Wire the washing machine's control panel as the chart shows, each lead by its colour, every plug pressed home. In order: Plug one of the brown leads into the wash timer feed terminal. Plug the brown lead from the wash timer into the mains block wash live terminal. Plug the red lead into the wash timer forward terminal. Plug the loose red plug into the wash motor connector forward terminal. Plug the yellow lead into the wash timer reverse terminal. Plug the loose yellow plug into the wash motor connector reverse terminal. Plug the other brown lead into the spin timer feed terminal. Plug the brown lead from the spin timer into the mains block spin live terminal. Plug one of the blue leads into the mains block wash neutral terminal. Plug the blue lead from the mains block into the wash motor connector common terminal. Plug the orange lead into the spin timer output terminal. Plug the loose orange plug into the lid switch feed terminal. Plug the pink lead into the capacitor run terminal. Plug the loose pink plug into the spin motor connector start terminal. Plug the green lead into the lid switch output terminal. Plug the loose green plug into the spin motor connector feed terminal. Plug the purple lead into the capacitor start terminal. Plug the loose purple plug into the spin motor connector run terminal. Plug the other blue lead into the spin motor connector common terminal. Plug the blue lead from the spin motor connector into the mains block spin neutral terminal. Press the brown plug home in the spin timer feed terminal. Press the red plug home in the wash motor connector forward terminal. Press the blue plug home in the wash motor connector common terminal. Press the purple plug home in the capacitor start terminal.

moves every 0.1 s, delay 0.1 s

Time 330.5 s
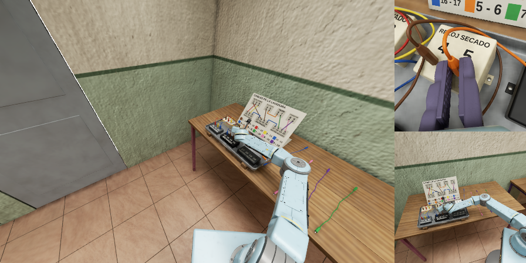C541 R593666451537541584591500459009e614634338

hold
R501506500
R501503500
R501500500
R501498500
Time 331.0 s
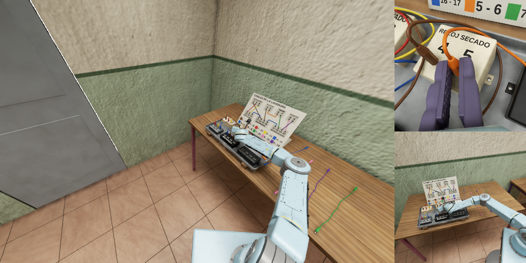C541 R593666450537541583591500459009e614634338

R501497500
hold
hold
hold
R501498499501500499514
R501499499501500499507
